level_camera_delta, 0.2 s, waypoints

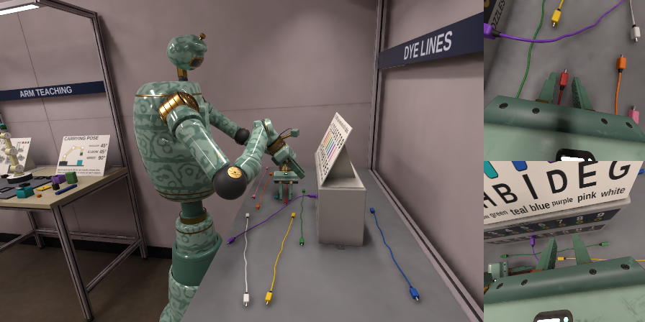R 191 320 882, 61 78 -10, -17 1 -98, 30. L 162 503 1074, -14 79 -60, -97 0 22, 30. Base. Camera 528, -2 28 96, 100 8 0

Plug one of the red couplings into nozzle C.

R500500500 L499505498500500500500 B500500500
